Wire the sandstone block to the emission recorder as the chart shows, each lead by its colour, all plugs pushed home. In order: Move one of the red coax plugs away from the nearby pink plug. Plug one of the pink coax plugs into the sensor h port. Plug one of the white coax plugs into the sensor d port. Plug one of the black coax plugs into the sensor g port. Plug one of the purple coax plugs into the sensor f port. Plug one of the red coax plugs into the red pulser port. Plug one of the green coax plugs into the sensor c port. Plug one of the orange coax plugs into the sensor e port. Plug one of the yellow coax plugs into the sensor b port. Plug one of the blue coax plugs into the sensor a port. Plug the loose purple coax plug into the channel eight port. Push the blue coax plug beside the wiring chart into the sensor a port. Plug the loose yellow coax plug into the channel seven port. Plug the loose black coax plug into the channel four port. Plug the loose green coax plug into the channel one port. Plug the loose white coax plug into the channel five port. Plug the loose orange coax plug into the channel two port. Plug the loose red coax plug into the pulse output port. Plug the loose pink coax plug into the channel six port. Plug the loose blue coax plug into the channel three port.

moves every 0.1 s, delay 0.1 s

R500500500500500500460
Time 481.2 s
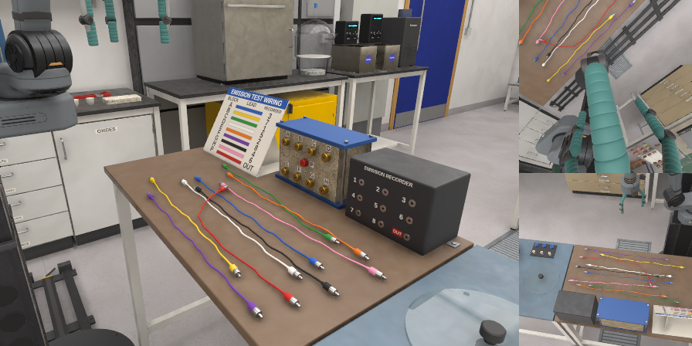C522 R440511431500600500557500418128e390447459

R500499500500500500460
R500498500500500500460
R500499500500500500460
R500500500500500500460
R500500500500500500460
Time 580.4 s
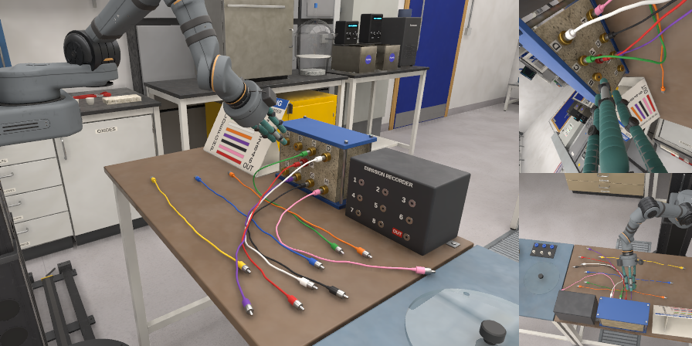C522 R510577504541564565466577445029e451478470

R472515522500473500500
R473519521500473500500
R474522521501473501500
R476525520501474501500
R478526518500474500500
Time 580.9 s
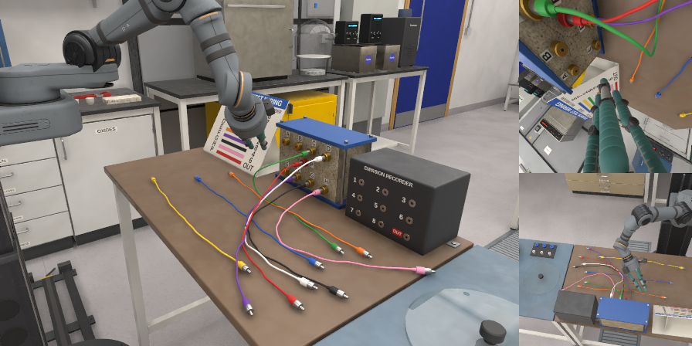C522 R496588515505564577496577436029e461490468

R479528518500474500500
R480529518500474500500
R482529518500475500500
R483528518500475500500
R486525516500479500500
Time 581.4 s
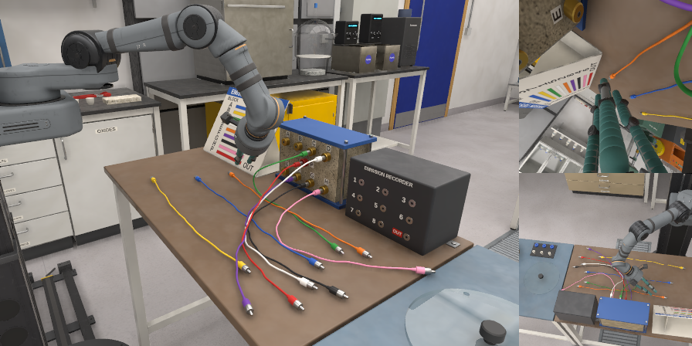C522 R487602524471564571523577441029e471509476

R490521513500484499500
R494514508500491499500
R496509504
hold
R500501500500500500500
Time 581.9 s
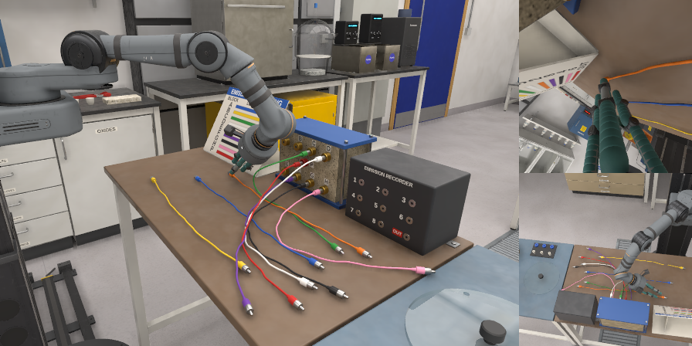C522 R483609528460564566532577445029e472518481

hold
hold
R499501502
R497501506
R494501511500500499500
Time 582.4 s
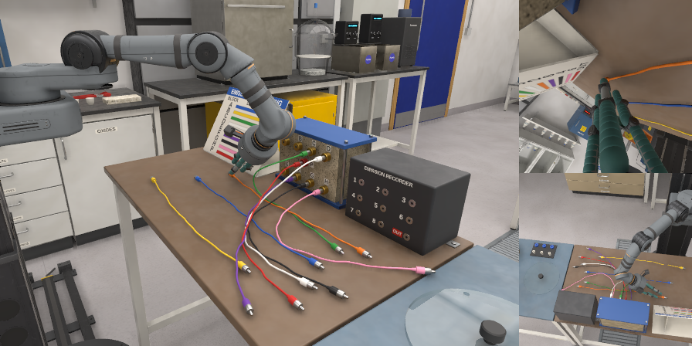C522 R483609529460564566532577445029e472519482

R493503514
R491506515499500500500
R492509513
R496511509
R499512504
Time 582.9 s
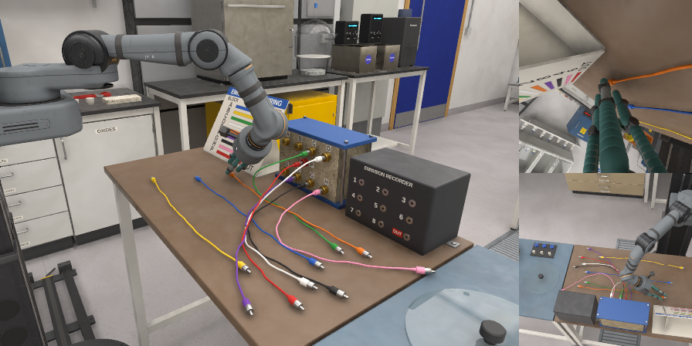C522 R479613535461565565533576444029e472519487

R500510501
R500506500500500499471
R500503500
R500503500
R501503501
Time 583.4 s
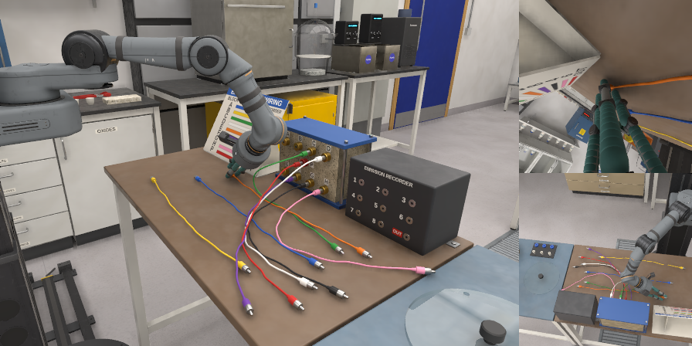C522 R479616535461565565533576445019e472521487

hold
hold
hold
hold
hold
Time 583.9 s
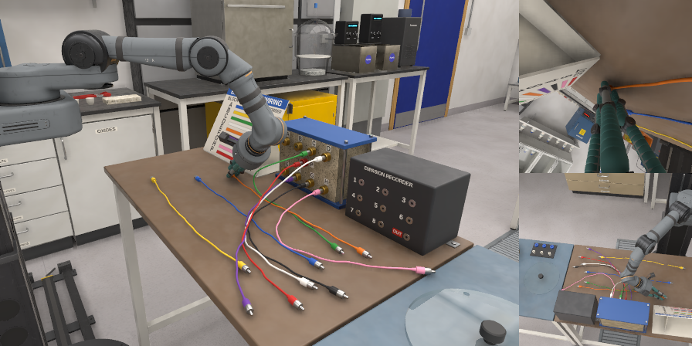C522 R479616535461565565533576445017e472522487

hold
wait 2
R501496499
R503490498500501500500
R505480497500505500500
R506473495500509500500
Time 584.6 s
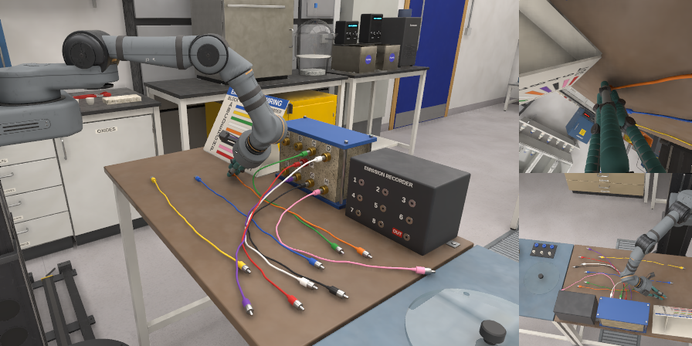C522 R480613535462565566533576444017e472517486

R509469492500515500500
R511467491501521501500
R512467491501524501500
R512468490500524501500
R513469490500524501500
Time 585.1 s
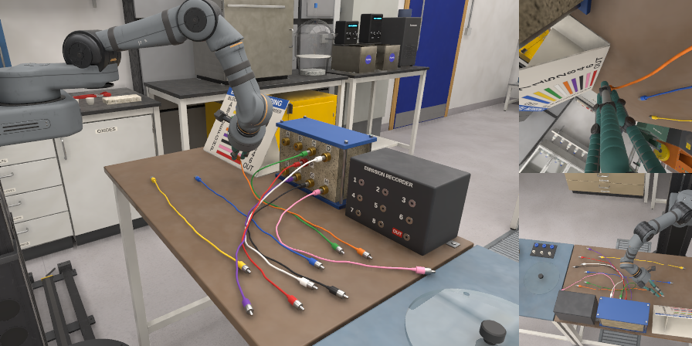C522 R486594530491565576508576436017e465495479

R514470490501524500500
R517472488501524500500
R520476485500524500500
R523486482500524501500
R526497481500525500500e492493497
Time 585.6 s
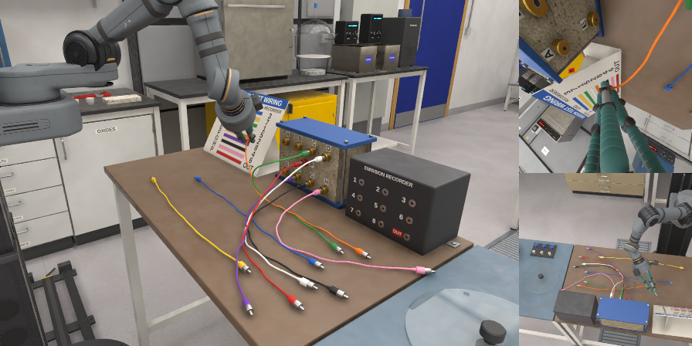C522 R495582524523565573482576438017e454480477

R526511483501525500500e497504500
R523521485500525500500e498514507
R518528490500525499500e499520512
R513532494499525500500e500525518
R510535497499522500500e501528521
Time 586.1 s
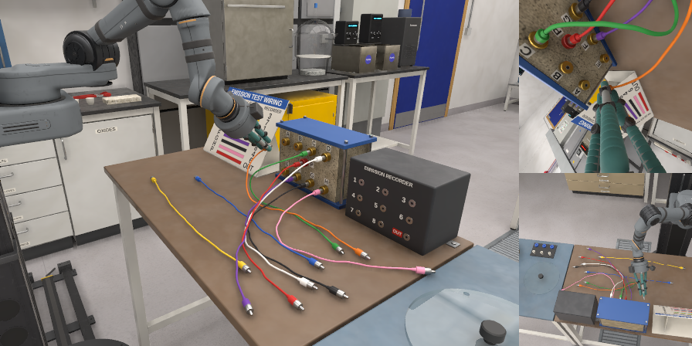C522 R506590516553563557456577454017e453488480

R508534499498518500500e505528521
R505530499498511500500e506525514
R503525499
R502517500
R502510501
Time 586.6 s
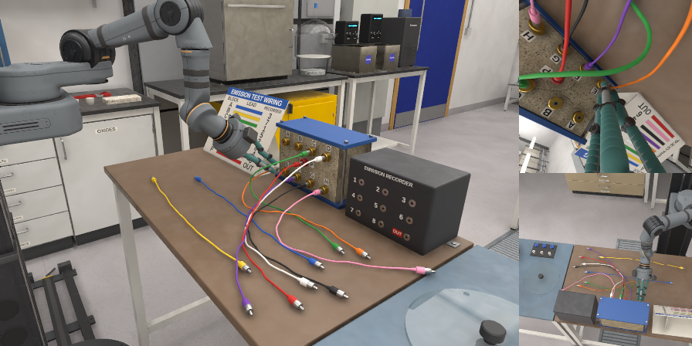C522 R510606515563564543447577464017e456501485

R501504502
hold
hold
hold
hold
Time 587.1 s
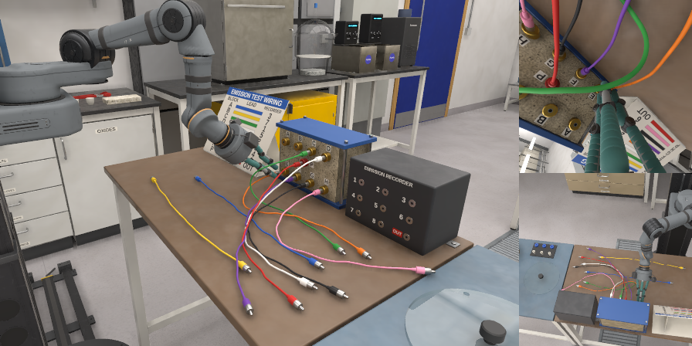C522 R510608516563564543447577464017e456501486

hold
hold
hold
hold
R503500503
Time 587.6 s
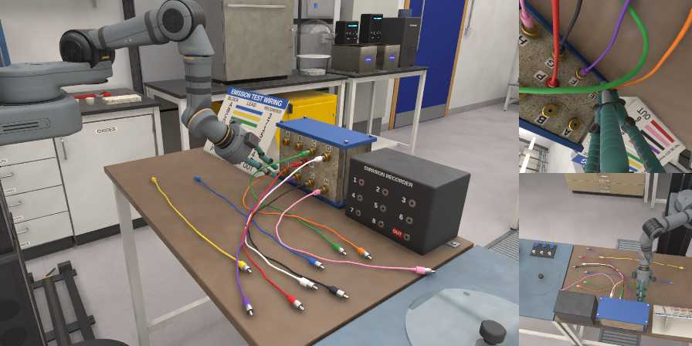C522 R510608516563564543447577464017e456501486

R505500505501501500500
R506501506
R507500505500500500500
R507500505
R509499506
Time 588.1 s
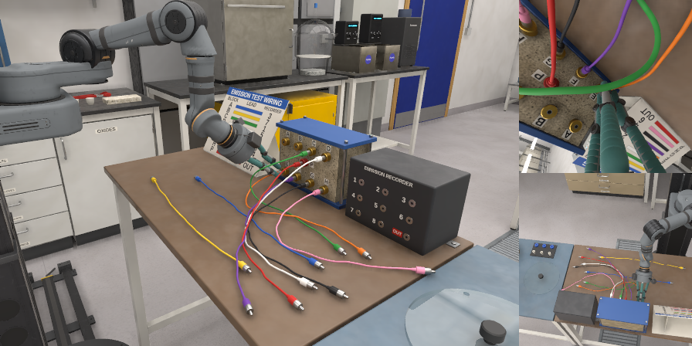C522 R513608518563564543446576464017e457502489

R511499507
R513499509
R511500507
hold
R505500504
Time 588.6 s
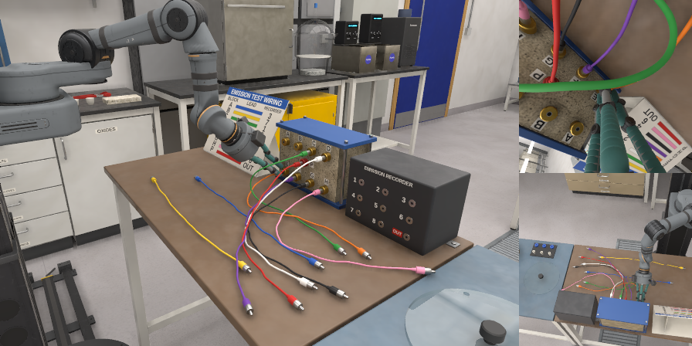C522 R514608519562566542445575463017e458501490

R501500501
R500500501
hold
hold
hold
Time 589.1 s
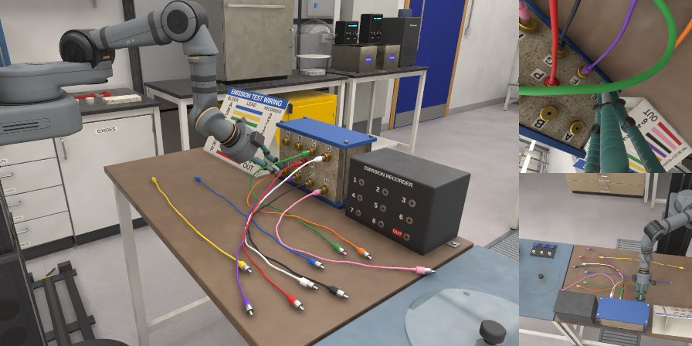C522 R514608519563564543447576464017e458502490

hold
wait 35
R500499500500500500514
R499498500500500500512
R495495498
R488491494501499499500
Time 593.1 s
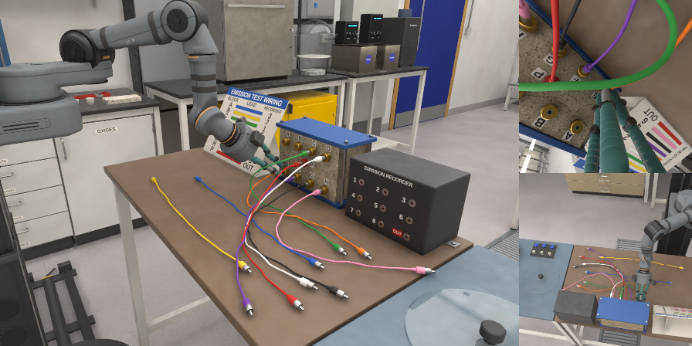C522 R513607519563565543446576464029e457501489

R475487492501495499500
R461486492500490500500
R452489495500482500500
R446495498500476500500
R443499499501472501500
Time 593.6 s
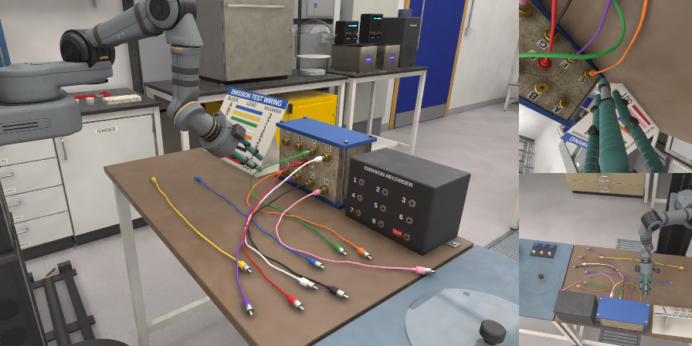C522 R489601516549564559460577450029e452495475

R442501499501471501500
R443502499501471501500
R443503500500471500500
R443504500500471500500
R443505500500471501500
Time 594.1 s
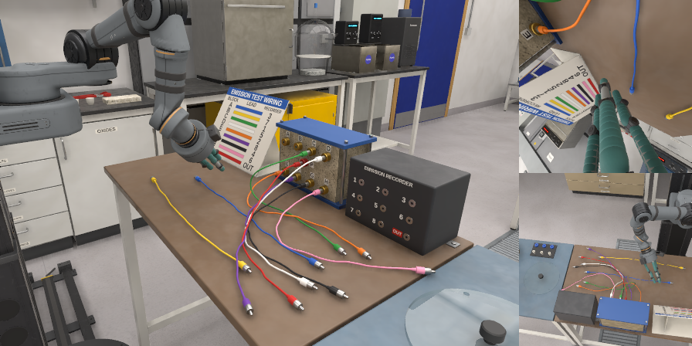C522 R462602515518564575487577437029e451495459

R442505500500470501500
R442506499500470501500
R444506500500471501500e514508499
R447506501500472501500e516508505
R454508502499474501500
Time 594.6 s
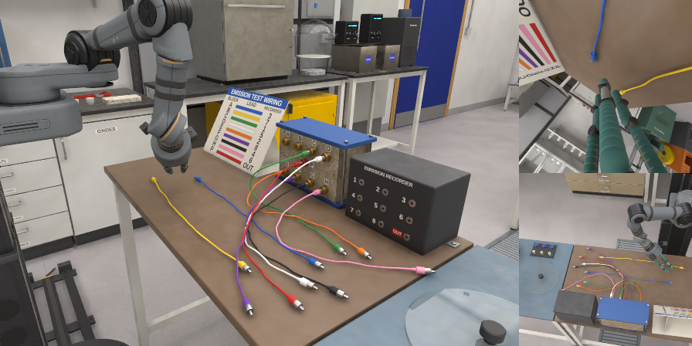C522 R432604515478564574519577439029e455499456

R463511503499478501500
R475511505499486501500
R487509504500493500500
R495505502
R499502500
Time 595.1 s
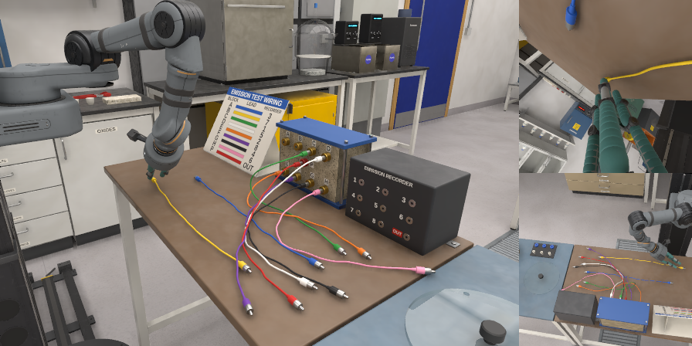C522 R421609517463564567532577445029e459504461

hold
hold
R499501503
R498502506499500500500
R496503510
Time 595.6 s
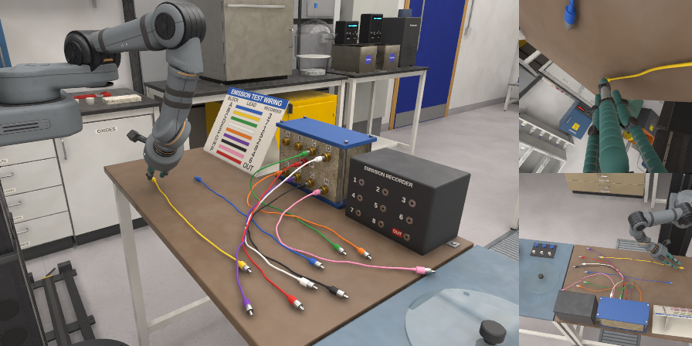C522 R421609518462564567532577444029e459504463

R494503514
R492506516
R493510514
R496512508
R499511503
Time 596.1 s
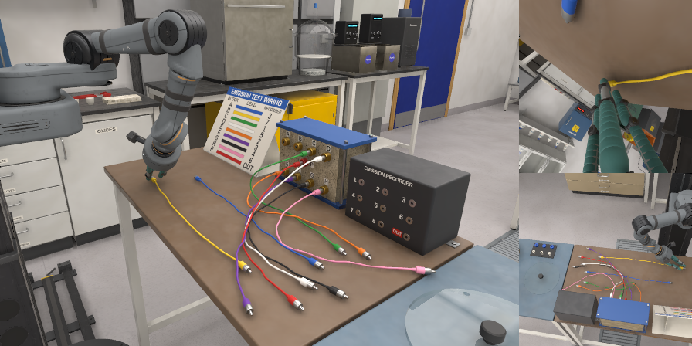C522 R417614525462564567532577444029e459509469

R500508500
R500506499500501500472
hold
R501504500499500500500
hold
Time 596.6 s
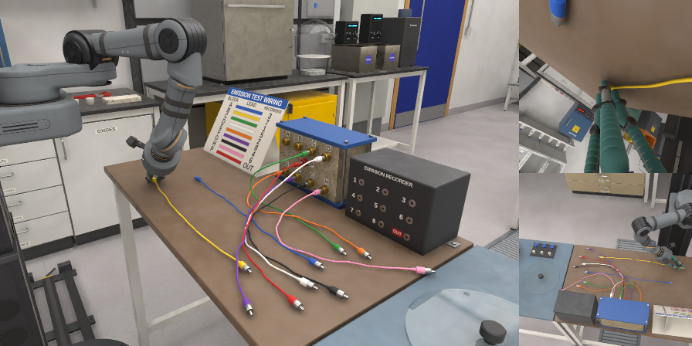C522 R417616525462564567531577444018e459512469

hold
hold
hold
hold
hold
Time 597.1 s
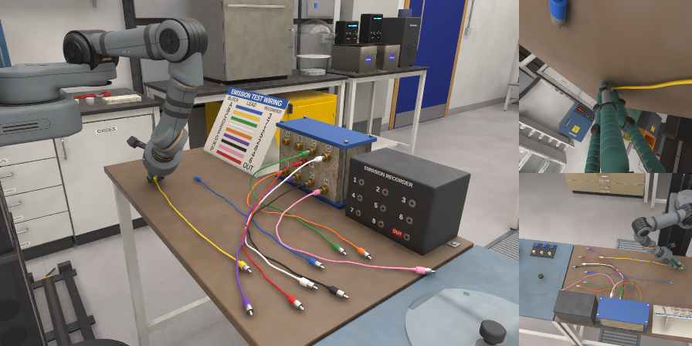C522 R417616525462564567531577444016e459512469

hold
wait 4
R503494500
R507484500500502500500
R514468498500507500500
R522455495500513500500
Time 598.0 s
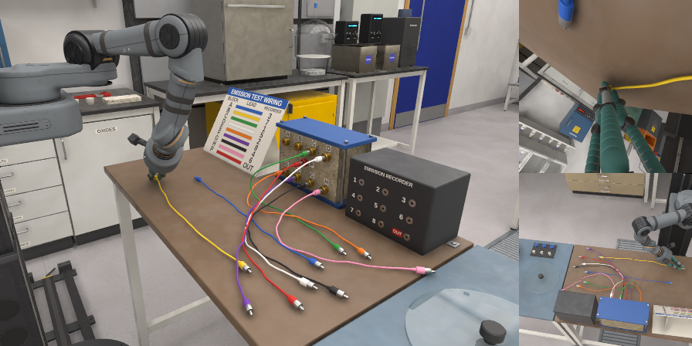C522 R421609525466565568529576442016e458503468

R531451492501519500500
R539453490502523500500
R546460488502526500500
R552466487502526500500e467469502
R557473487502526500500
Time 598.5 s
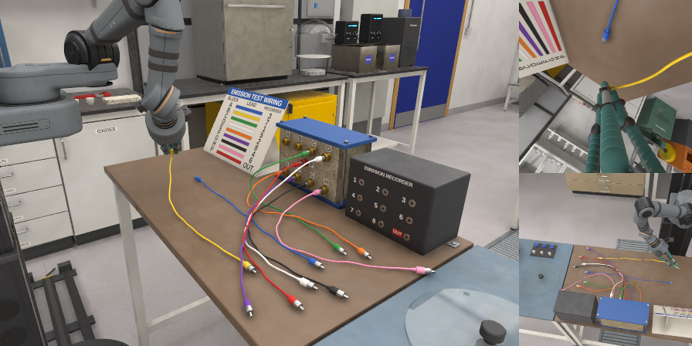C522 R443586519496565576503576435016e444479464

R558478489501526500500
R561483489501527500500
R562486487501527499500
R562488486500526499500
R561490486500526499500
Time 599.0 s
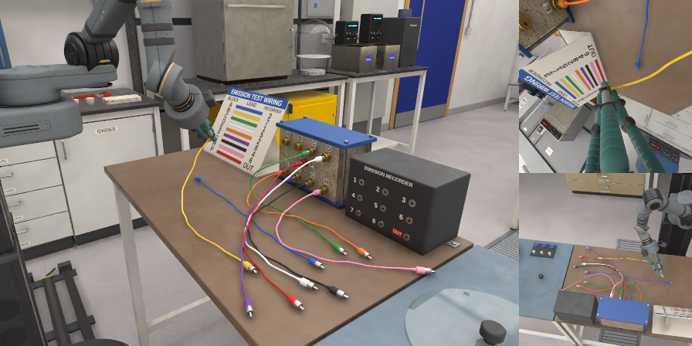C522 R471578513528565571476576440017e438472470

R562494486500527499500
R562499485500527499500
R562504485500526499500
R561507486499524499500
R551511490499517499500
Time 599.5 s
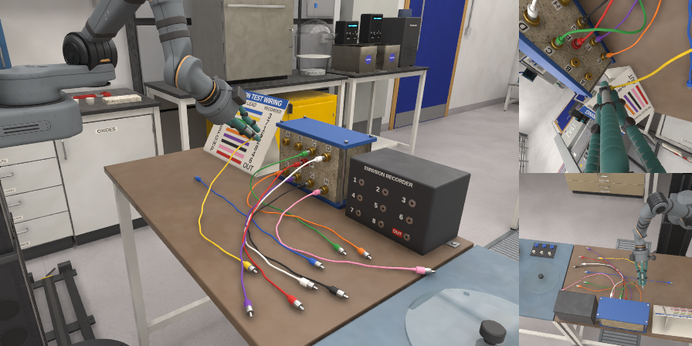C522 R504577506556564552452577457017e442476479

R539514494499510499500
R524514497
R512512499
R504508500
hold
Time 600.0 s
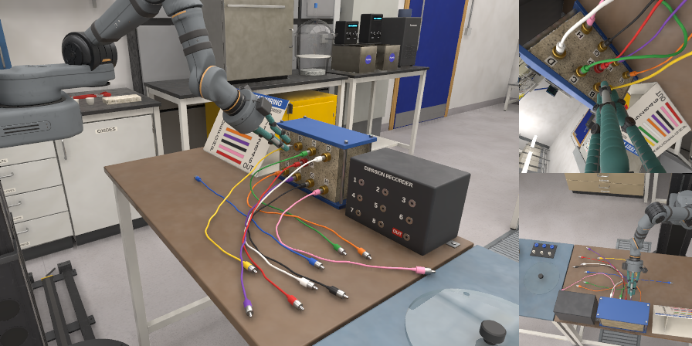C522 R519583504563564544447577463017e448483481

hold
hold
hold
hold
R501500501
R503499502
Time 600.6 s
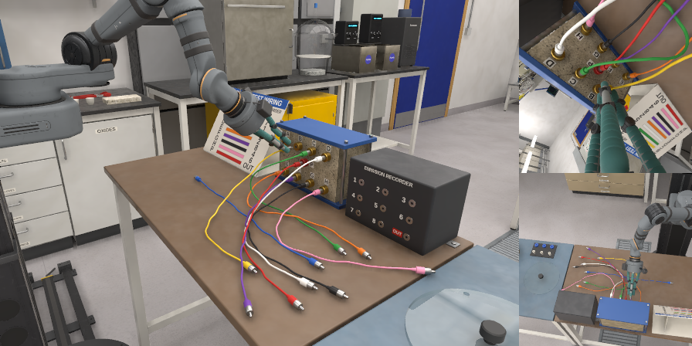C522 R519584504563564544447577463016e448483482

R506499504
R507499505
R507500505
R507500505
R508499506
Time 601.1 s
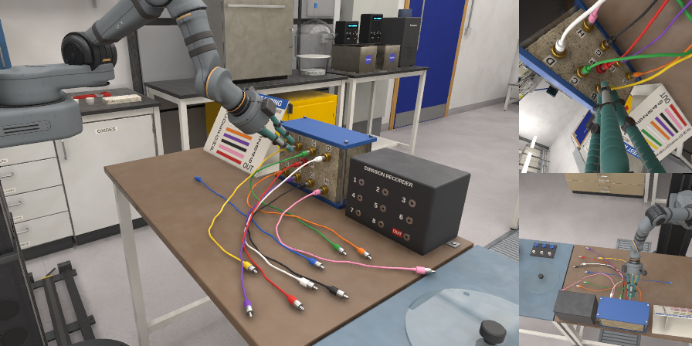C522 R521583506563565543447576463016e449483483

R511499507
R513499509
R511500508501500499500
R509499506
R504499503
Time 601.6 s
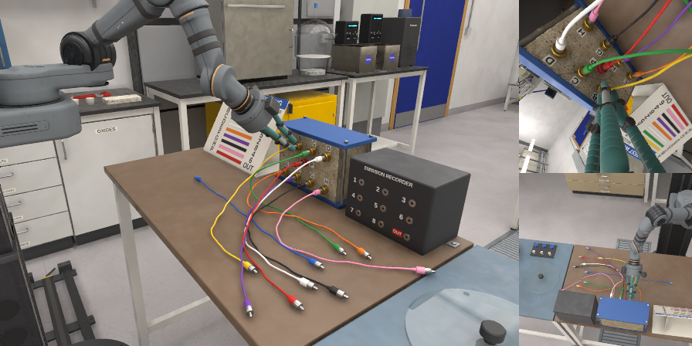C522 R523584507561566543446575462016e451483485

R500499501
R499499500
hold
hold
hold
